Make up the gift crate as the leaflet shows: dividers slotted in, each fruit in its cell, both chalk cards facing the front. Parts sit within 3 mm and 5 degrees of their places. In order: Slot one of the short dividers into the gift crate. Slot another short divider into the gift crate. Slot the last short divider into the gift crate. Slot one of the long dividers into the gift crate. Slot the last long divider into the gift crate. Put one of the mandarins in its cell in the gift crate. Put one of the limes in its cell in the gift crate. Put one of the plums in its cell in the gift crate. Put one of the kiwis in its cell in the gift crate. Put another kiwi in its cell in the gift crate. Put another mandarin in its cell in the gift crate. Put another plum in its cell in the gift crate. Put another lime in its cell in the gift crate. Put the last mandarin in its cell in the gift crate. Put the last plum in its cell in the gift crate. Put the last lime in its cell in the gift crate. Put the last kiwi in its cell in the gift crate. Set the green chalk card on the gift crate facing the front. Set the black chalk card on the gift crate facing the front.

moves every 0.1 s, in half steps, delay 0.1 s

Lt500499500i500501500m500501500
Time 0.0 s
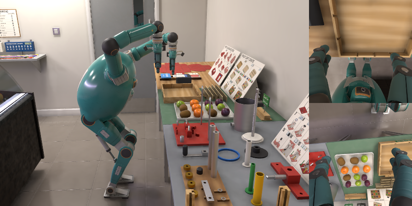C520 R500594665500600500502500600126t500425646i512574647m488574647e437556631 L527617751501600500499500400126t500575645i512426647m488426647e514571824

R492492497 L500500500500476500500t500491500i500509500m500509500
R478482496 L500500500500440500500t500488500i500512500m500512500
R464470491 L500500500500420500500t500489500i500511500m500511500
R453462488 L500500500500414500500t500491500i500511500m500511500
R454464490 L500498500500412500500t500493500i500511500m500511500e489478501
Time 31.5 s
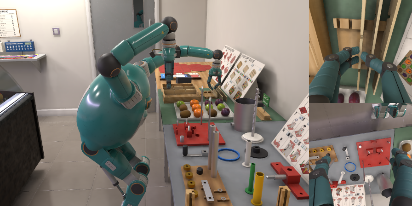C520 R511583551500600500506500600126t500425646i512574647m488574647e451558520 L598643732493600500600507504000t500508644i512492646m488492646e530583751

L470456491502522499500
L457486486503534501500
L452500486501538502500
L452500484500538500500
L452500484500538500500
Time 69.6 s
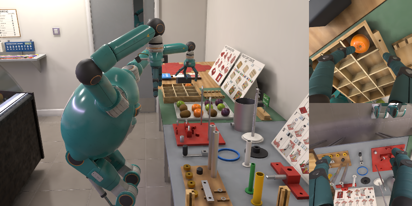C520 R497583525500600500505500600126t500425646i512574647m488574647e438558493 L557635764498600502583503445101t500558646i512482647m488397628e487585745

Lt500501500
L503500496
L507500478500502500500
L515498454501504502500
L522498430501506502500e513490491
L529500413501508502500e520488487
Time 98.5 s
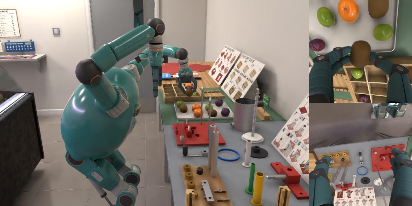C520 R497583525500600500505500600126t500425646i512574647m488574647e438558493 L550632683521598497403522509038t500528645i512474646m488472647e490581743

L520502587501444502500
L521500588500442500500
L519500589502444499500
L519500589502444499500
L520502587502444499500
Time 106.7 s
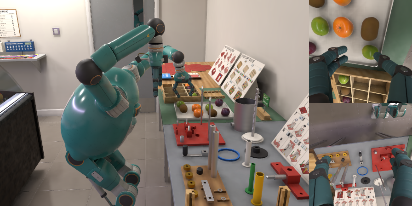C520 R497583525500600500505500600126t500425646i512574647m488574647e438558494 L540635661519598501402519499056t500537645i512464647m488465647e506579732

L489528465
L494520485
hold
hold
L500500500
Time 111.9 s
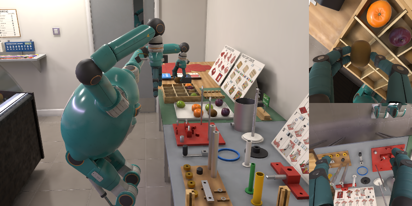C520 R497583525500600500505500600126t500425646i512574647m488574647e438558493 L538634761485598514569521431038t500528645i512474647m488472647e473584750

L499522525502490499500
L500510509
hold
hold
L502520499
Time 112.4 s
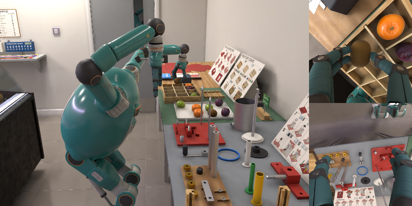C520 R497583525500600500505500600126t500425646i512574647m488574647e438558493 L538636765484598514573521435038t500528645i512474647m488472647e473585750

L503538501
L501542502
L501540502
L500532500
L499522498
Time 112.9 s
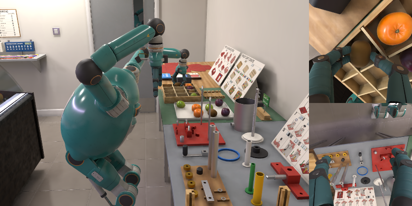C520 R497583525500600500505500600126t500425646i512574647m488574647e438558493 L538646765484598514572521434038t500528645i512474647m488472647e474585750

hold
L500502500
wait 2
Lt500495499i500504499m500504499
Lt500501500i500501500m500501500
Lt500502500i500498500m500498500
Lt500503500i500497500m500497500
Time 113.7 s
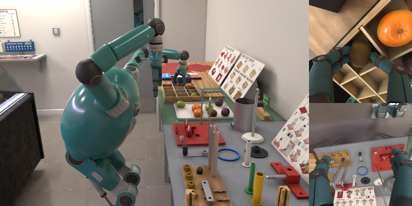C520 R497583525500600500505500600126t500425646i512574647m488574647e438558493 L538648765484598514572521434040t500529645i512473647m488471647e474586750

hold
hold
hold
Lt500503500
L500498500495498496500
L498494501489498488500t500504500
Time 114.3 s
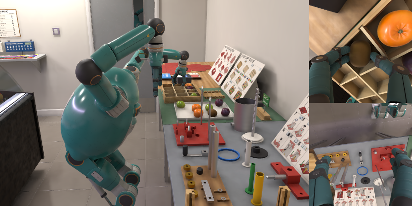C520 R497583525500600500505500600126t500425646i512574647m488574647e438558493 L538648765485598514573520434042t500529645i512471647m488469647e474586750

L497492504484500481500m500499500
L496492505482500478500t500501500i500499500m500501500
L496494505485500483500t500499500
Li500498500
L498502501
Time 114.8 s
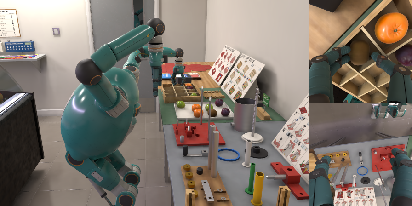C520 R497583525500600500506500600126t500425646i512574647m488574647e438558493 L538646765500600500574500433044t500532645i512471646m488470647e466584751

Li500497500m500499500
hold
Lt500496500i500504500m500505500
hold
Lt500496500
Lt500496500i500504500m500498500
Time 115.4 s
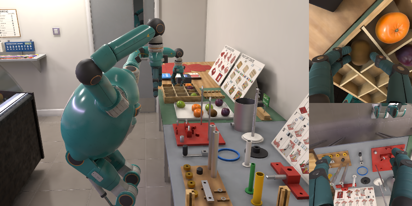C520 R497583525500600500505500600126t500425646i512574647m488574647e438558493 L538646765500600500574500433038t500528645i512474646m488473646e465584751

Lt500496500i500504500
Lt500501500i500504500
Lt500499500i500501500m500502500
L500500500m500503500
L500500500500484500500m500502500
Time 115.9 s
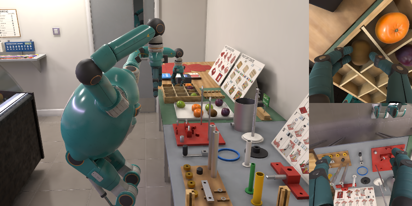C520 R497583525500600500505500600126t500425646i512574647m488574647e438558493 L538646765500600500574500433036t500527645i512476647m488472646e465584751

L500500500500458500500t500498500i500501500m500502500
L500502500500440500500
L500502500500434500500t500497500
L500502500500432500500t500497499
L498502501500434500500
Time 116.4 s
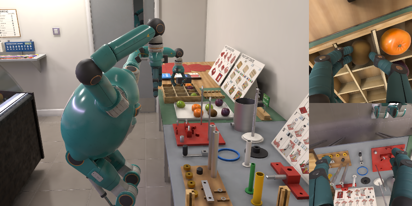C520 R497583525500600500506500600126t500425646i512574647m488574647e438558493 L538646765500600500598500479034t500526646i512476647m488474646e465583750

L498502501500450500500
L501502502500476500500
hold
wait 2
L500500500t500499500m500501500
L500494500t500501500m500501500
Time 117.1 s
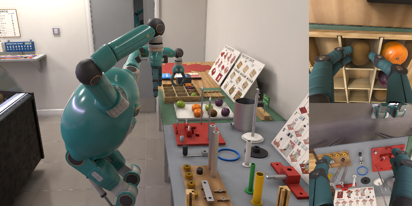C520 R497583525500600500505500600126t500425646i512574647m488574647e438558493 L538646765500600500600500503034t500526645i512476647m488473647e465583750

L500484500t500502500i500498500m500498500
L501472502t500503500i500497500m500497500
L501460502t500510500i500488500m500489500
L502454499m500492500e504508503
L500464500e504508503
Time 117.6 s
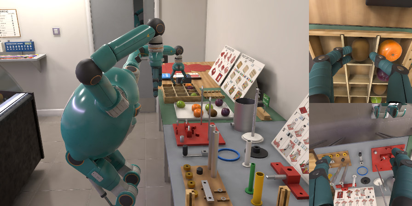C520 R497583525500600500505500600126t500425646i512574647m488574647e438558493 L538639766500600500600500503045t500532645i512470647m488468647e465584751

L502476499e504500500
L500490500501500502500t500502500m500499500
hold
hold
hold
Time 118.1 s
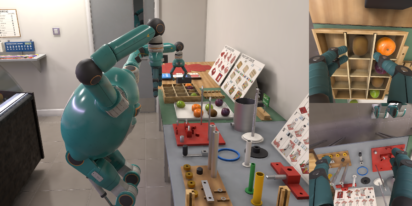C520 R497583525500600500505500600126t500425646i512574647m488574647e438558493 L538635765500600500600500503055t500537645i512465647m488465647e466584750

Lt500504500i500497500m500497500
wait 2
Lt500502500i500497500m500497500
Lt500502500i500497500m500497500
hold
Li500497500m500497500
Lm500497500
Li500498500m500497500
Lm500497500
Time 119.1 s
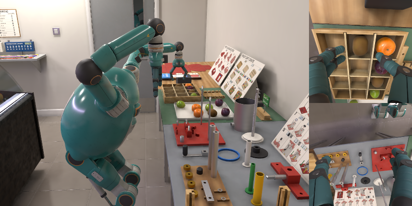C520 R497583525500600500505500600126t500425646i512574647m488574647e438558493 L538635765500600500600500503067t500542645i512458647m488458647e466584750

Lm500497500
Lm500497500
L500500496m500497500
L503500476500502500500m500497500
L508500451500504500500m500497500
L512500424500506500500m500497500
L517500406500508500500m500497500
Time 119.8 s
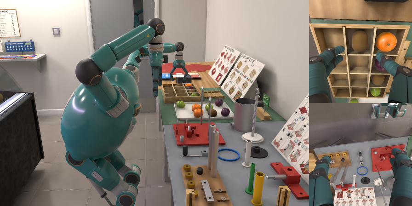C520 R497583525500600500505500600126t500425646i512574647m488574647e438558493 L539635760500600500600500501069t500542645i512458647m488453647e466583750

L518498396500510500500m500497500
L517500392498510501500m500497500
L517500394498508501500m500497500
L517500394498508501500m500497500
L517500394498510501500m500497500
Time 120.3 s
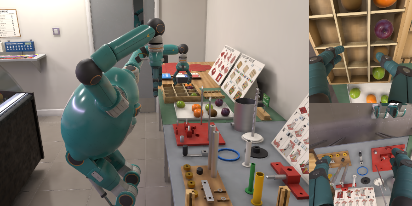C520 R497583525500600500505500600126t500425646i512574647m488574647e438558493 L544634732500600501600500493071t500542645i512458647m488449647e472584750

L518500396500510500500m500497500
L520500395500510500500m500497500
L519500393498510501500e568498474
L517500394498508501500m500497499e571496468
L517498394499508498500
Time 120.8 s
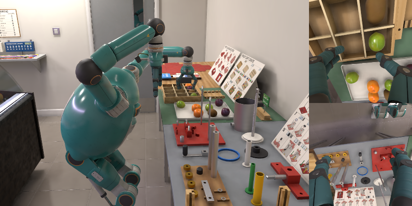C520 R497583525500600500506500600126t500425646i512574647m488574647e438558493 L549635702500600501599501483073t500542645i512458647m488446647e488585745

L517500394500510500500m500497499
L519500393500510500500m500497499
L519500393498508501500
L518500396497508499500m500497499
L518508399499510498500m500497499e564498436
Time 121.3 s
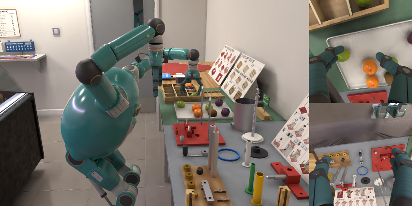C520 R497583525500600500505500600126t500425646i512574647m488574647e438558493 L553634673500600501597501475075t500542645i512458647m488442646e509586732

L515516407500508500500
L510524432500504500500m500497499
L508530458m500497499
L504520482497502499500
Lm500497499
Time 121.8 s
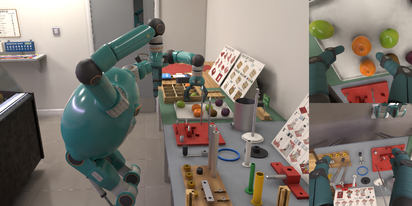C520 R497583525500600500505500600126t500425646i512574647m488574647e438558493 L557639651500600501595500470077t500542645i512458647m488438644e523587717

Lm500497499
hold
Lt500499500m500497499
Lm500497499
hold
Lm500497499
Lm500497499
hold
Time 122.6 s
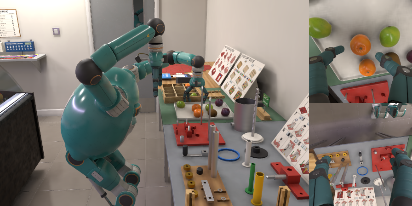C520 R497583525500600500505500600126t500425646i512574647m488574647e438558493 L557640651500600500595500469079t500541645i512458647m488432642e523588717

Lm500497499
Lm500497499
hold
Lm500497499
hold
hold
Lt500499500m500498500
hold
hold
Lm500499500
Lm500498500
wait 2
Lm500498499
L500504500t500502501m500495499
L501520502
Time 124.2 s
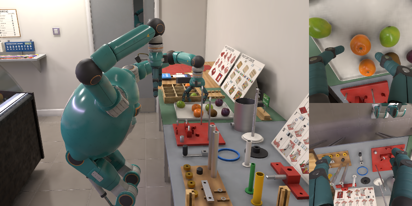C520 R497583525500600500505500600126t500425646i512574647m488574647e438558493 L557640651500600500595500469083t500540645i512458647m488423640e523588717

L502538504t500501500m500496499
L501542502m500496499
L500538500m500496499
L500522500m500496499
Lm500496498
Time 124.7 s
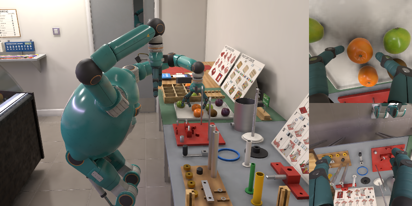C520 R497583525500600500505500600126t500425646i512574647m488574647e438558493 L557650651500600500595500469088t500541645i512458647m488415638e523592718

Lt500499500m500496498
Lm500496498
Lt500496500i500509500
Lt500493500i500508501m500497499
Lm500497499
Li500507501
Li500508501m500497499
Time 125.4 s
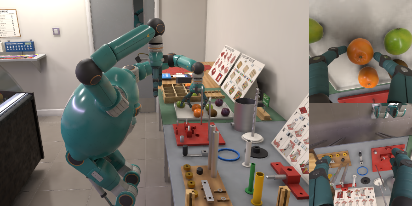C520 R497583525500600500505500600126t500425646i512574647m488574647e438558493 L557649651500600500595500469082t500536645i512465647m488409636e523592718

Lt500496498m500497498
Li500509500m500496498
Lt500495498i500509499m500496498
Lt500493498
Lt500491498m500497498
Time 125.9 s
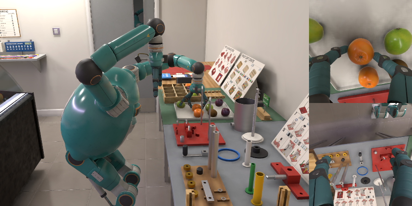C520 R497583525500600500505500600126t500425646i512574647m488574647e438558493 L557649651500600500595500469081t500534644i512468649m488404633e523592718

Lt500490498m500496497
hold
hold
L500492500
L500482500
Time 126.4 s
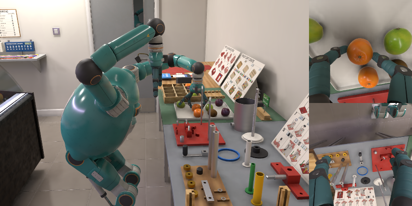C520 R497583525500600500505500600126t500425646i512574647m488574647e438558493 L557649651500600500595500469082t500532644i512467649m488399630e523592718

L500460500
L500442504
L497430520500502500500
L488434542501504502500e469464527
L482460570501508502500e455480548
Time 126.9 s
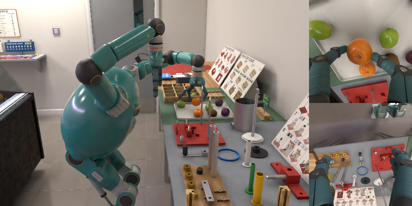C520 R497583525500600500505500600126t500425646i512574647m488574647e438558493 L557637653500600500595500469081t500531644i512466649m488399630e522587718

L477486591501510502500e443496563
L476500598501510502500
L474500599501512502500
L474502599501512502500
L475502596501510502500
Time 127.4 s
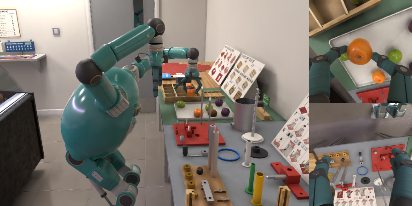C520 R497583525500600500505500600126t500425646i512574647m488574647e438558493 L551632677499600500592501460081t500531644i512466649m488399630e506585734

L474500599501510502500
L474500599501510502500
L474500599500510500500
L476502598500512500500
L477504595501510502500
